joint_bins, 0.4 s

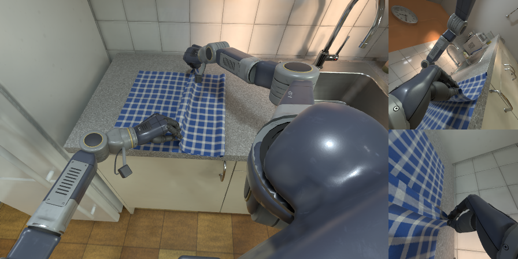R joints 59 79 -95 43 92 -21 -49, 675 -580 64, 34 -49 -81, 92 35 17, 0, tips 16 38 125, 21 51 126, 7 53 127, -13 47 122, -27 49 109. L joints -10 49 -55 55 115 -52 -82, 413 -269 69, -15 -65 -74, 17 72 -67, 0, tips 15 -43 125, 22 -52 126, 2 -50 125, -13 -48 123, -28 -49 109. Torso joints 627. Camera 89 -52 574, 47 -42 -77, -67 -75 0

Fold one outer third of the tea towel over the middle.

126 122 136 123 135 130 114 1 128 128 128 128 128 128 128 128 128 128 128 128 128 128 128 126 126 137 115 138 116 111 0 128 128 128 128 128 128 128 128 128 128 128 128 128 128 128 128
